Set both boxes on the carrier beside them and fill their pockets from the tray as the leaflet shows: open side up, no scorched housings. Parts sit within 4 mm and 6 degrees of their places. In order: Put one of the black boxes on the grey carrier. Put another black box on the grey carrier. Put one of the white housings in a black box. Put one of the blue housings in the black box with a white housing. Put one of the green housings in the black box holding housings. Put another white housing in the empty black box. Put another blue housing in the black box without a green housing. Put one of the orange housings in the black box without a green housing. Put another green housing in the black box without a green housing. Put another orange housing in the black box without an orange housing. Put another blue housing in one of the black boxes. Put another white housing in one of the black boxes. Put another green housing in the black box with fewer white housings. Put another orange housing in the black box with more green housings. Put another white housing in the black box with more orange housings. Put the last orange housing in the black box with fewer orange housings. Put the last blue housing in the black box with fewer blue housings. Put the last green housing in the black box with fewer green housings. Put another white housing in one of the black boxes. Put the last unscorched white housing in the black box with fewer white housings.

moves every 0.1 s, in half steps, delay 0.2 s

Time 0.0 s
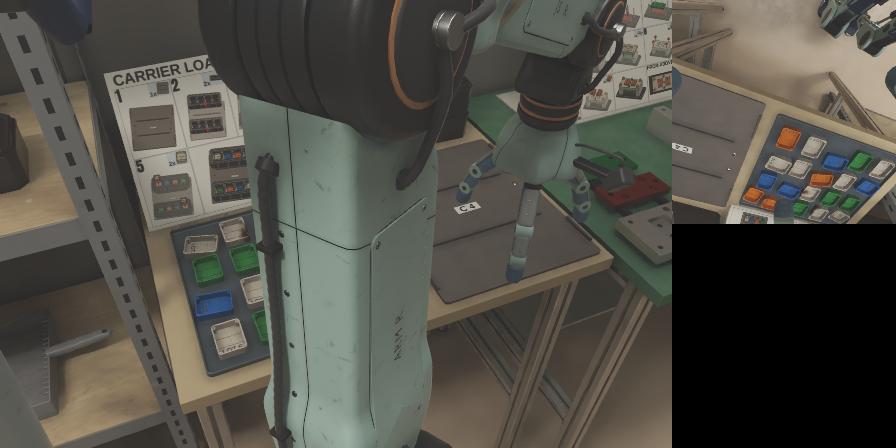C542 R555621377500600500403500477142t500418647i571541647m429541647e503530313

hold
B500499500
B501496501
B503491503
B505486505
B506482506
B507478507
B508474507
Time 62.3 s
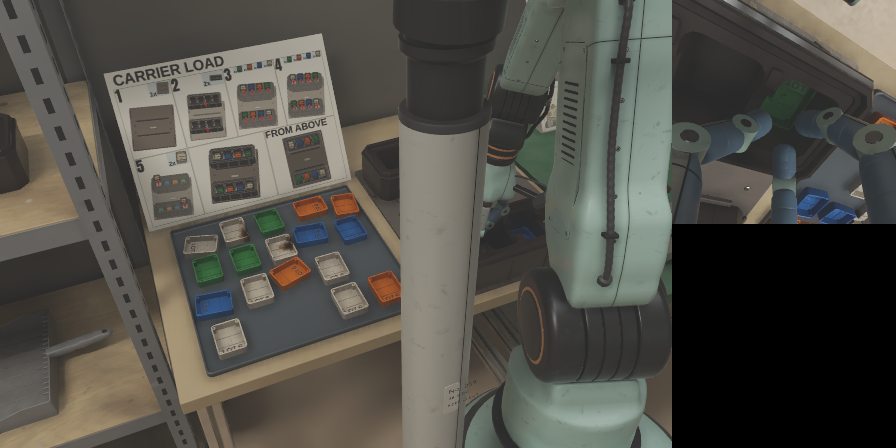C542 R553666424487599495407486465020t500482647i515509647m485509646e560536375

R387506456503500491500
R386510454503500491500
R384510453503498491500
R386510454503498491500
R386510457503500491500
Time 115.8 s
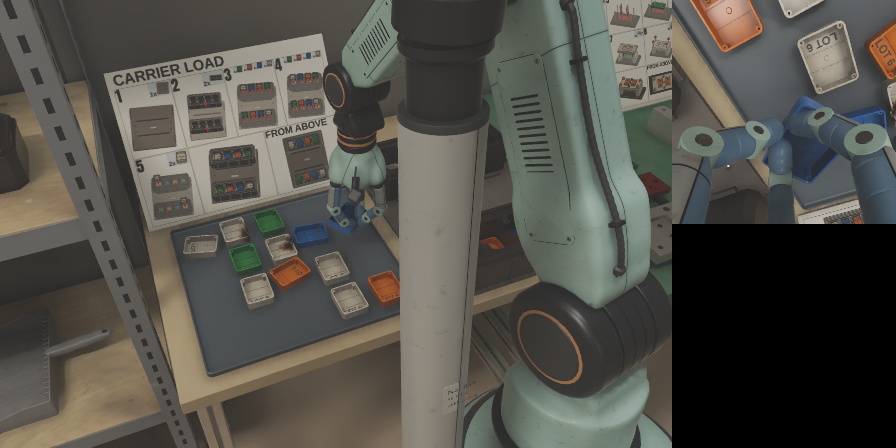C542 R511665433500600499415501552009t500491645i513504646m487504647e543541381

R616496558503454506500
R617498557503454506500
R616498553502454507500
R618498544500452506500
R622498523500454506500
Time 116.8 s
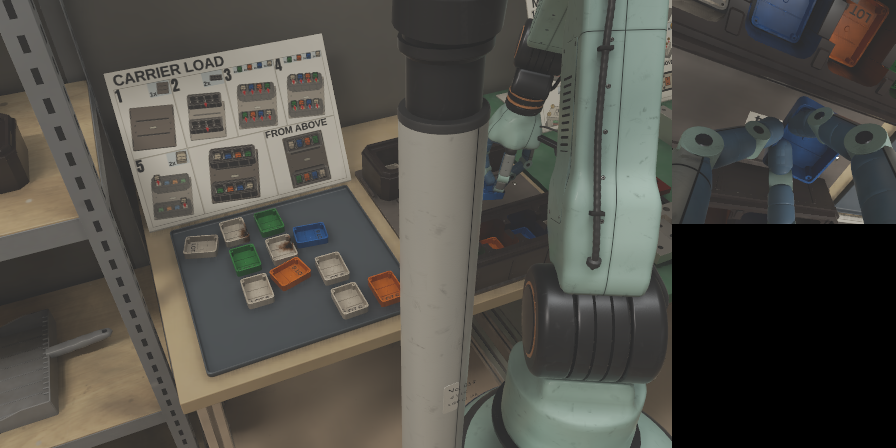C542 R573663450487599496405486472009t500491645i513504646m487504647e567543390

R536518462499498499500
R519520480
R507514493
hold
R499500499499500499500
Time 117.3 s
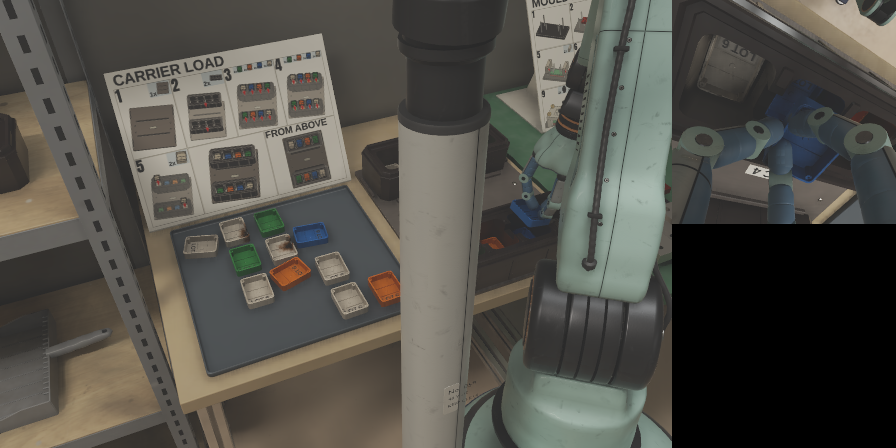C542 R588666437486599496407486465009t500491645i513504646m487504647e572541386

hold
R500500500
R500502500
R501514501
R501526501
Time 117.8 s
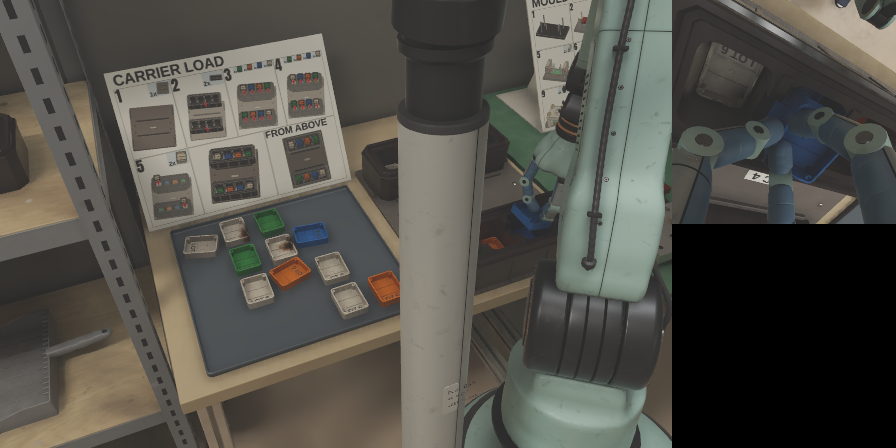C542 R588667437487599495407486465009t500491645i513504646m487504647e572541386

R500528503
R499522501
R500512500
hold
R500500500
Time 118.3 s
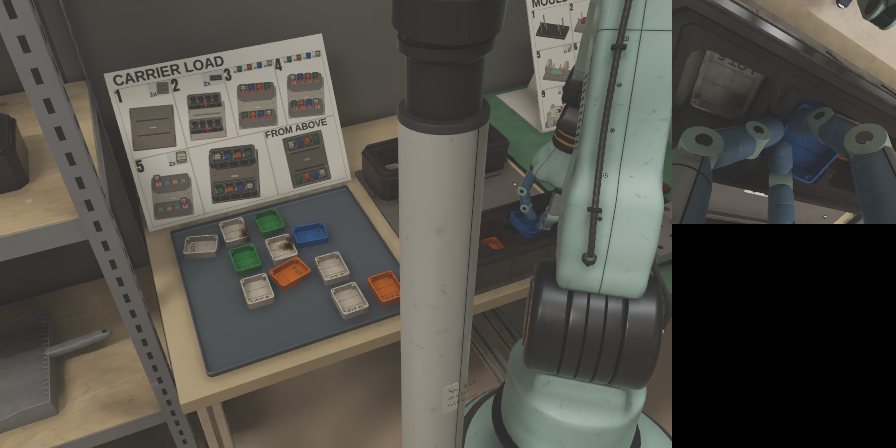C542 R588673437487599495407486465009t500491645i513504646m487504647e573543390

hold
Rt500509495i482493490m519493489
Rt500505496i486495492m514495492
Rt500498500i495500497m505500497
Rt500493502i501504500m499504500
Rt500493502i502505500m498505500
Rt500493501i502505500m498505500
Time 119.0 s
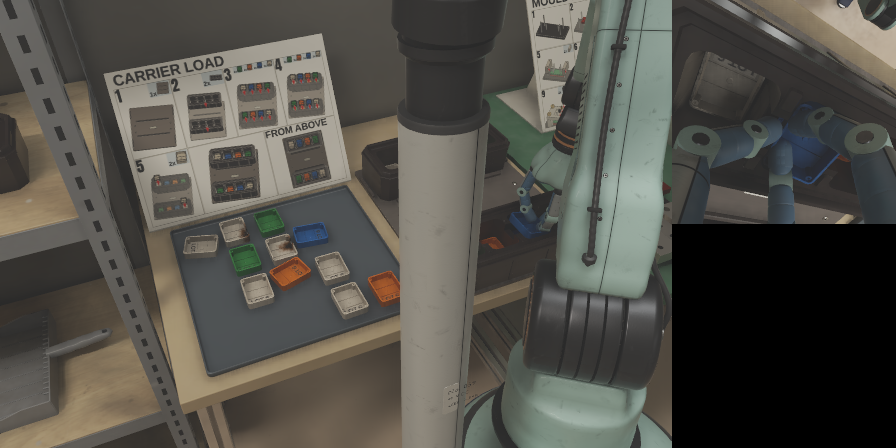C542 R588673437487599495407486465010t500489645i513504646m487504646e573544390

Rt500495501m498502500
Rt500496501i501501500
R500498500i500499500
R501486499
R497472497
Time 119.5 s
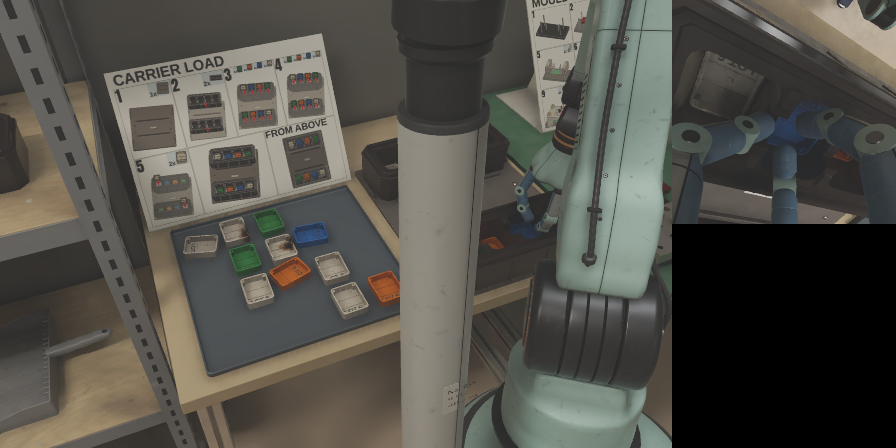C542 R588673437487599495407486465019t500483646i515509646m485509646e573543390

R470460494t500501500
R439456489501500499500
R408472486503500494500
R385494484503500491500t500501500
R378504483504500490500
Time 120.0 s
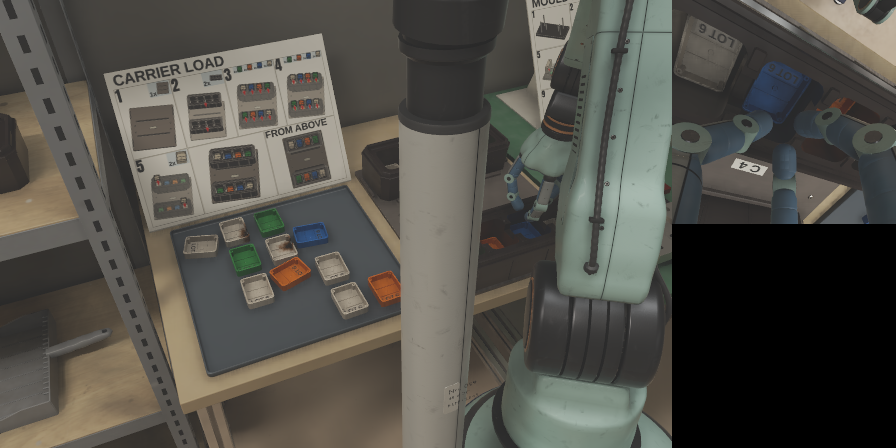C542 R579664436488599496407488465019t500482647i515508646m485509646e569539383

R382504484504500490500
R379502481504500490500
R379500481504500490500
R378502483504500490500
R375504483504500490500
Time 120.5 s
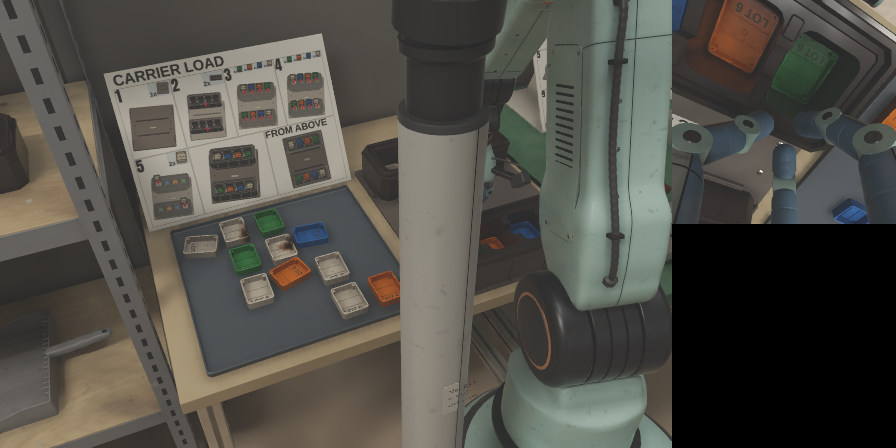C542 R547664431499600500406499465019t500483647i515508646m485509646e557536376

R378506483504500490500
R377510482504500490500
R386518483504502490500
R398528485504502493500
R429542490503500497500
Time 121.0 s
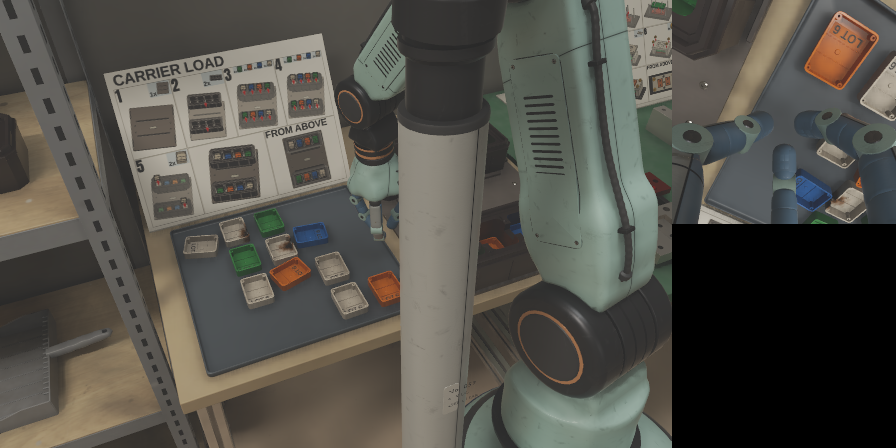C542 R514666427511599504407512465019t500483647i515508646m485509646e544539377

R459552494
R480544498
R493530499
R500514500
hold
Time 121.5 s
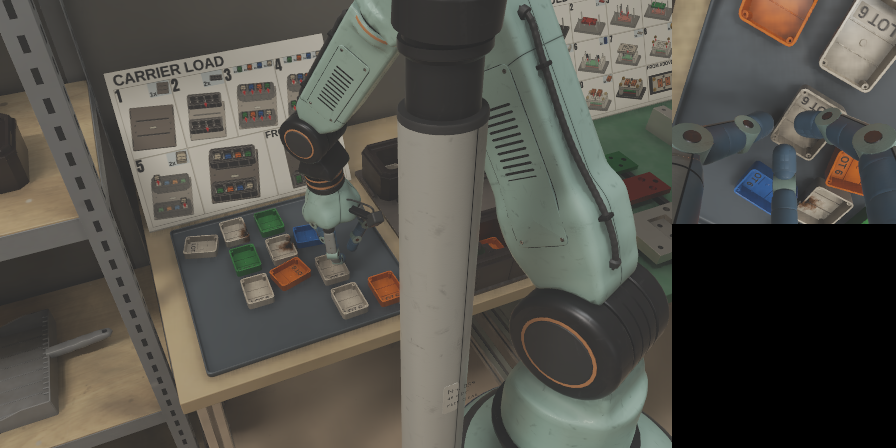C542 R500677425514599505407515466019t500483647i515508646m485509646e531546383

hold
hold
R500518500t500499500i501501501m499500500
R501532501
R500534503
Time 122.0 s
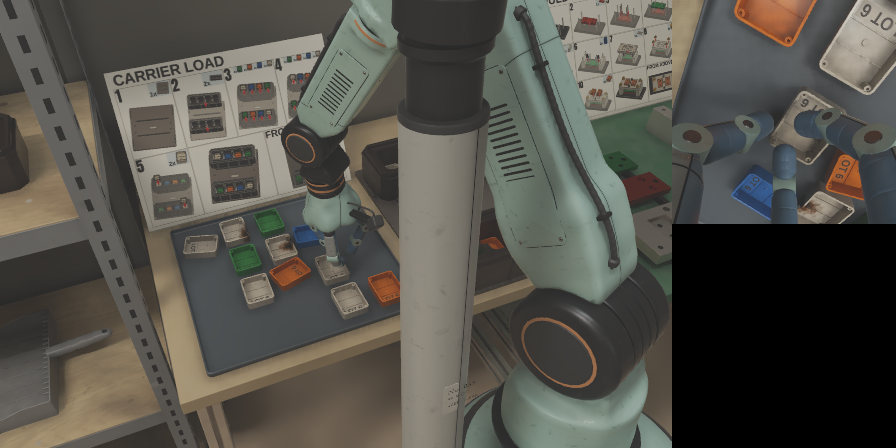C542 R500678425513599506407514466019t500483647i515508646m485509646e530547384

R501524501
R501514501
Ri501500500
R501504501499500499500
hold
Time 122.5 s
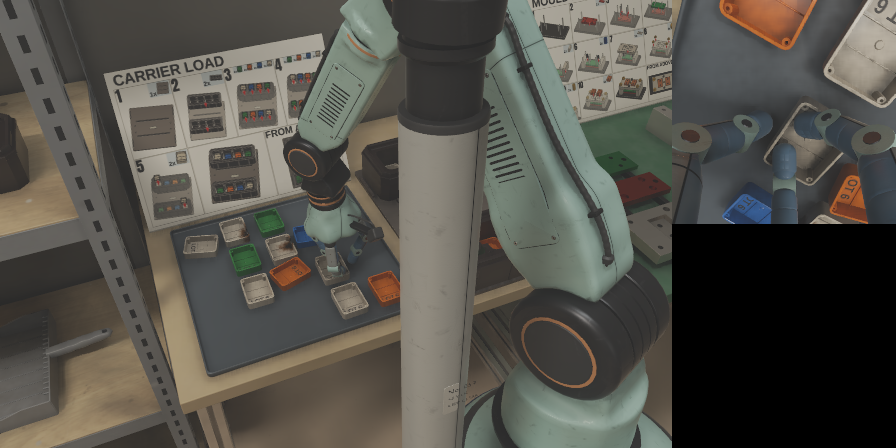C542 R501684425513599506407514466018t500482647i514509646m486508646e527550388

Ri503501501m496501502
Rt500505500i498498501m501499502
R500502500i497498500m502498501
Rt500505500i497497500m503498501
Rt500505500i501500500m499500500
R501500501t500505500
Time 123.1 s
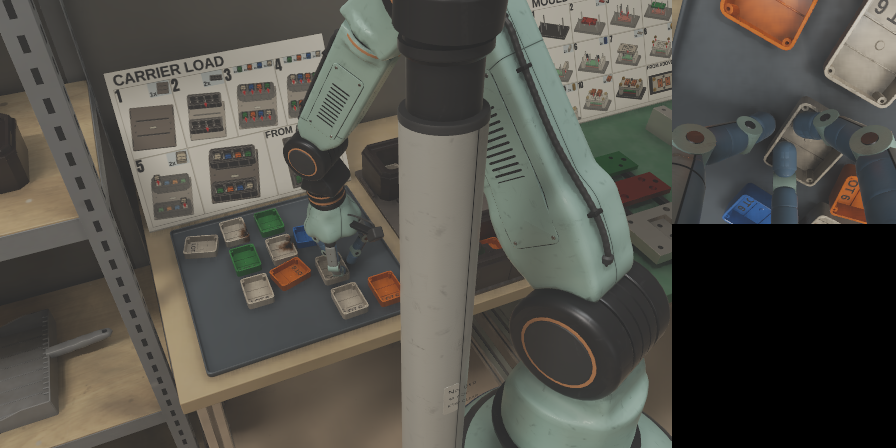C542 R501684425514599505407514466015t500485647i513508647m487508647e527550388

Rt500505500
Rt500504498i493496497m507496497
Rt500512493i482490490m518489490
Rt500519487i473485481m527484481
Rt500521486i471484478m530484478
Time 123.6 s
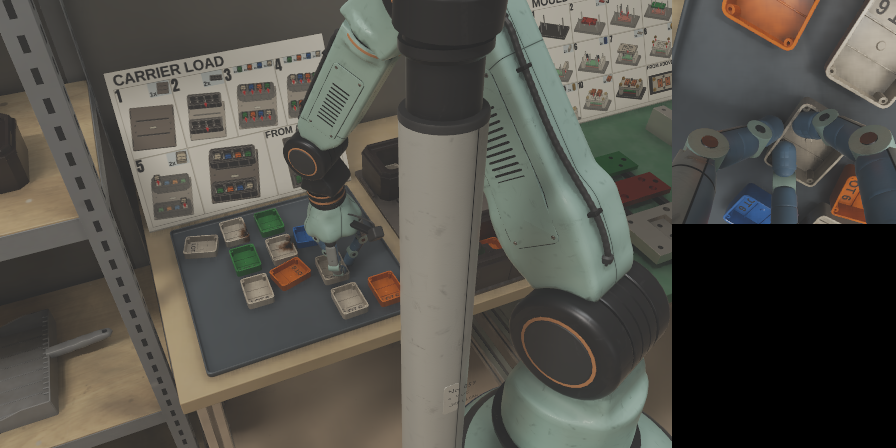C542 R501684425514599505407515465011t500491647i513508647m487508647e527550388

hold
hold
R500500500
R500490500
R500476500
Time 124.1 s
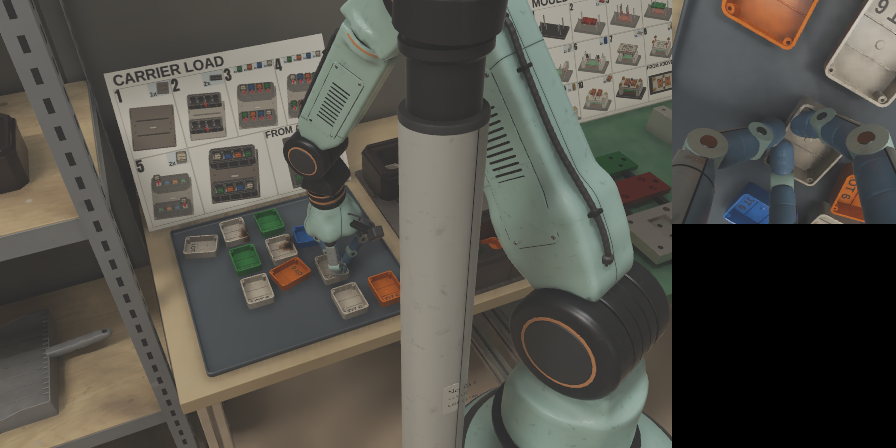C542 R501684425513599505407514466008t500493646i513506647m487505647e528550388

R500470500
R500470500
R500482500
hold
hold
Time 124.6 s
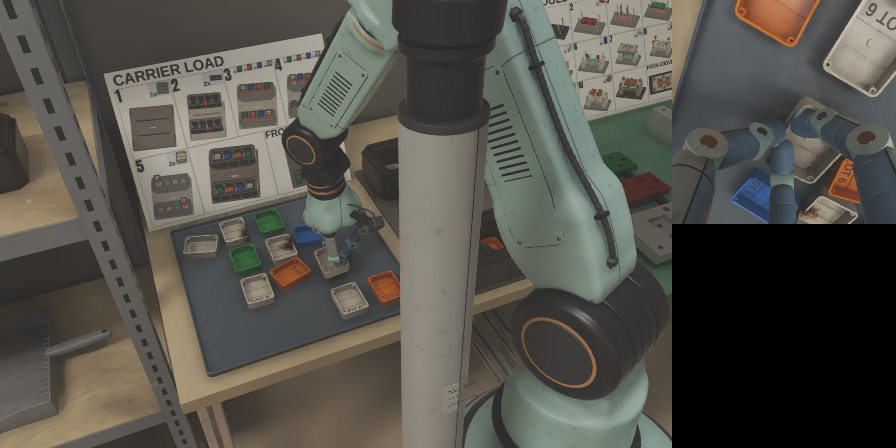C542 R501678425514599505407515465008t500493645i513506647m487505647e530547385

R500484503t500517489i472486480m528486480
R506468508t500515490i474487482m525487482
R519452532499500504500t500514491i476488484m523488484
R532446562497500509500t500513492i478489486m522489486
R543460588495500511500t500512493i479490487m521490487
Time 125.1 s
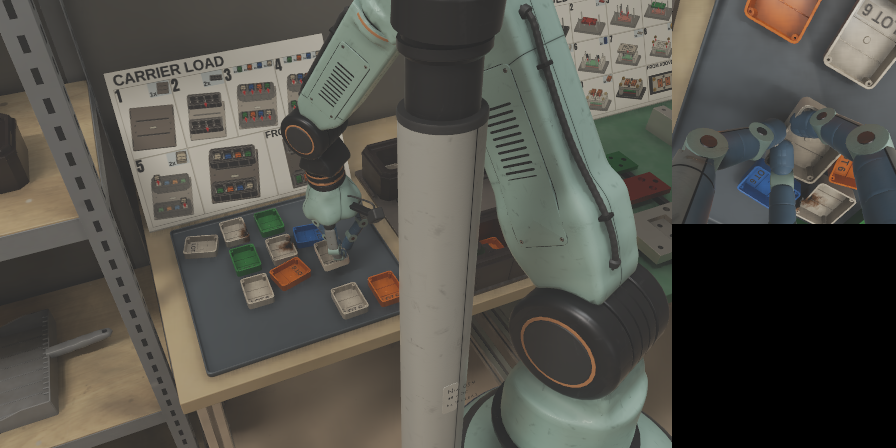C542 R501674426514599505407515465008t500493645i513506647m487505647e532546383

R552480605495500514500
R555490613495498514500t500511494i480491488m520491488
R556490615495498514500
R556492609496500516500i481491488m519491488
R556494606496500516500i481491489
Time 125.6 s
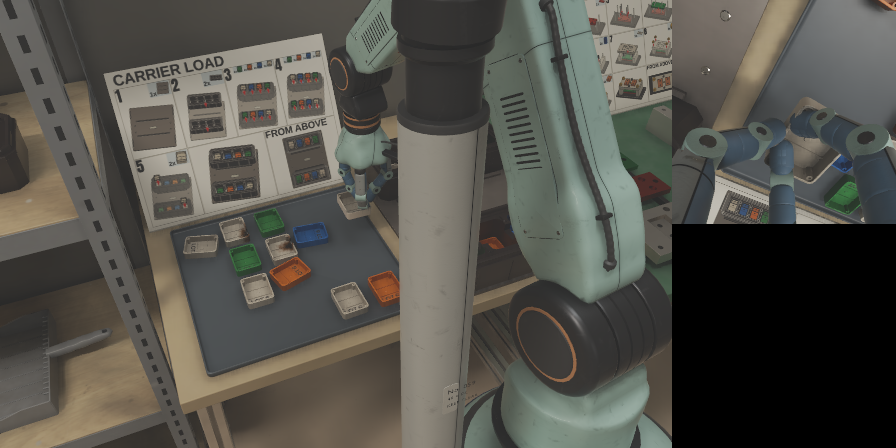C542 R513665449502600500406502465008t500493645i513506647m487505647e541546390

R553494606496500513500
R550496604496500513500t500510494m519491489
R544502590
R536508570500500503500
R519514543501500501500
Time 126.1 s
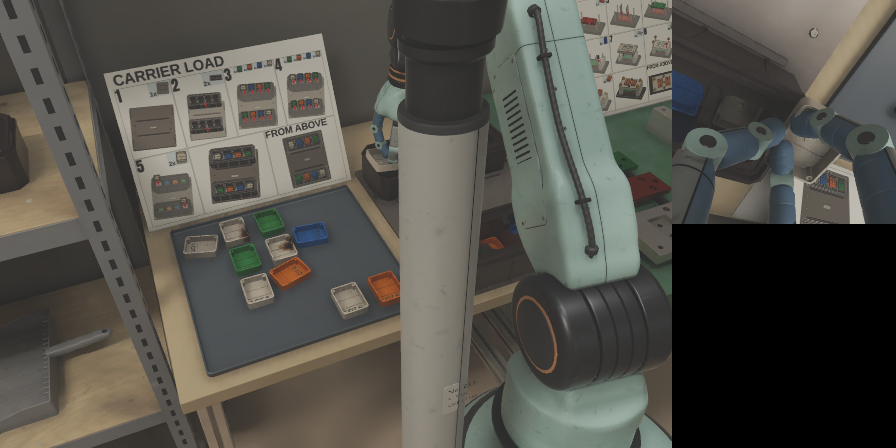C542 R527663478489599495407488465008t500492645i513506647m487505647e549558407

R509518520
R503512506
hold
hold
R500516500
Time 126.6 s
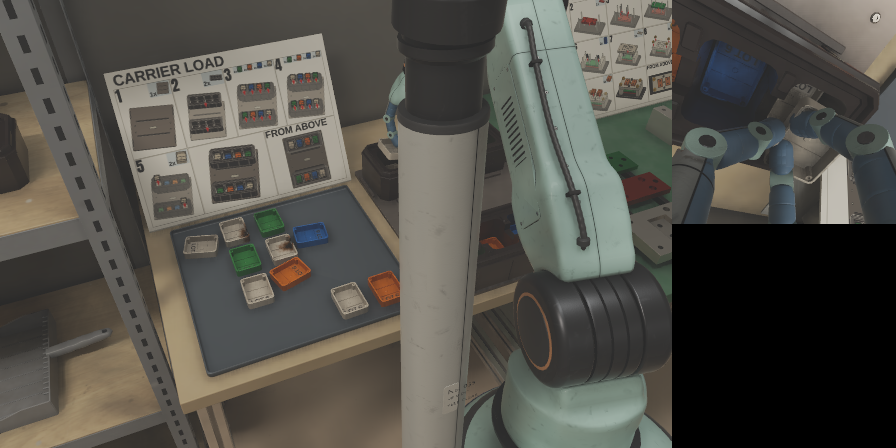C542 R532666489487599495408486465008t500492645i513506647m487505647e551566415

R500530500
R499532499
R499524499
R500514500
hold
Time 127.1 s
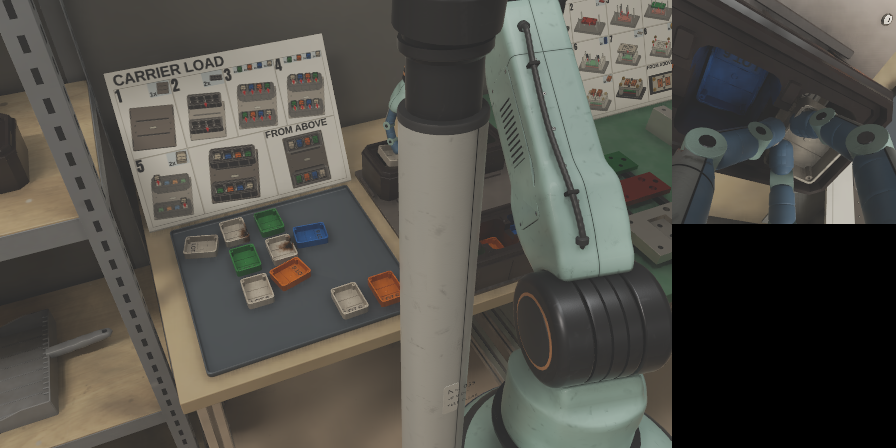C542 R532671489487599495407486465008t500492645i513506647m487505647e551568416

hold
hold
Rt500509495i483492490m517493490
Rt500502498i490497495m509497495
Rt500494501i499501499m501502499
Rt500491501i502503500m498504500
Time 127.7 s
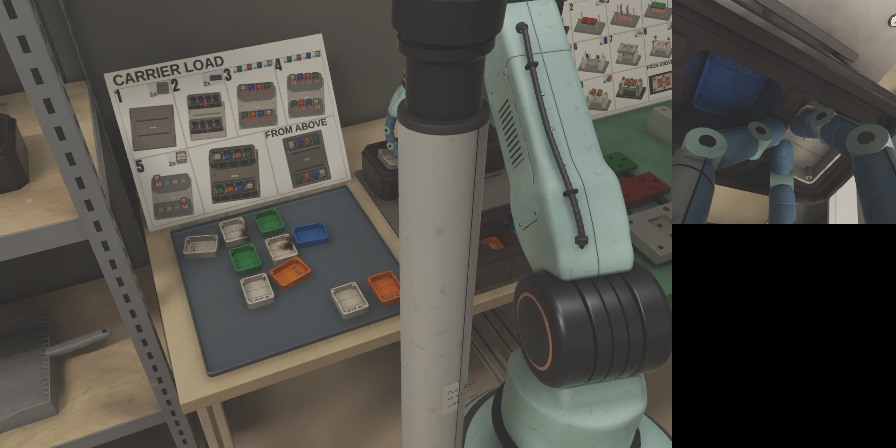C542 R532673489487599495407486465008t500492645i513506647m487505647e551569417

Rt500491501m498504500
Rt500492501i502503500m497503500
Ri501501500m499501500
Rt500496501
R500492500t500498501
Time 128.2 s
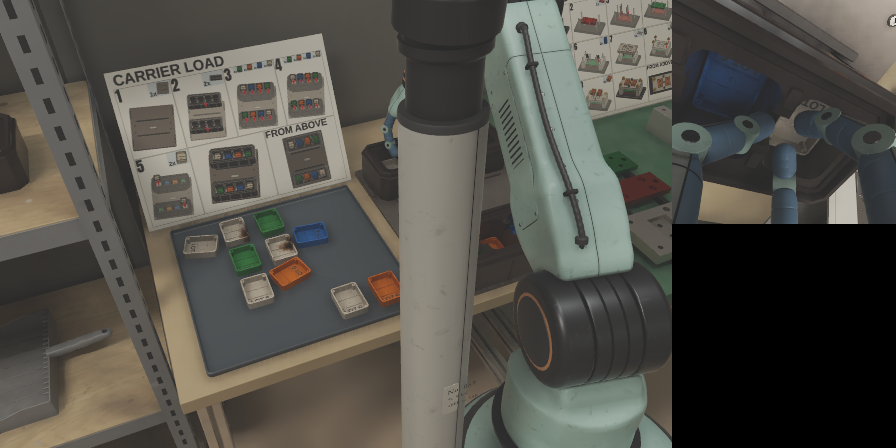C542 R532673489487599495407486465019t500483646i515509646m485509647e551569417

R500476500t500502500
R483462489
R450456471501500499500
R418466458503498494500
R398488447504498487500
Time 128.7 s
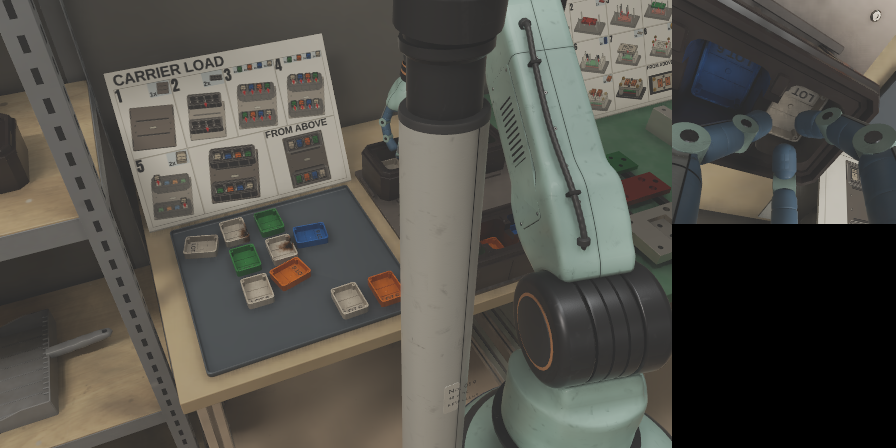C542 R530667487487599495407486465020t500482646i515509646m485509647e551566415

R388506443505498483500
R386510440507498484500
R388510440507498484500
R388510440507500484500
R386512440507500484500
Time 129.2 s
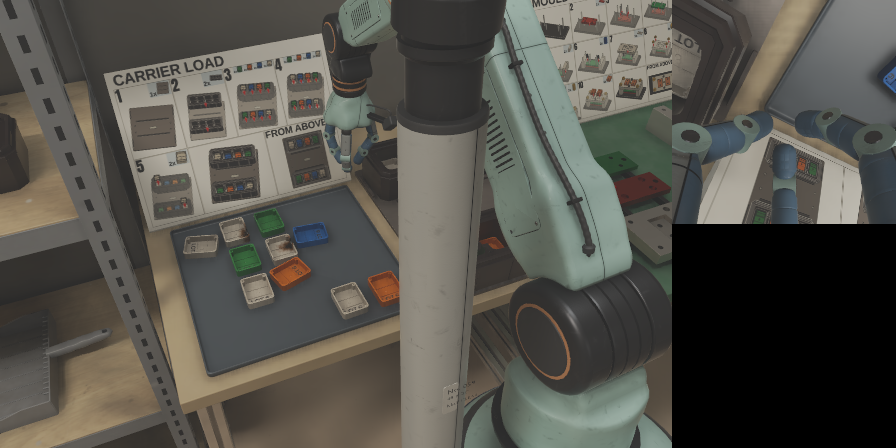C542 R505665475498600500407498463019t500482646i515509646m485509647e537560405

R388516440505498486500
R403526448504498487500
R428540462
R454542476
R480532492500500500500
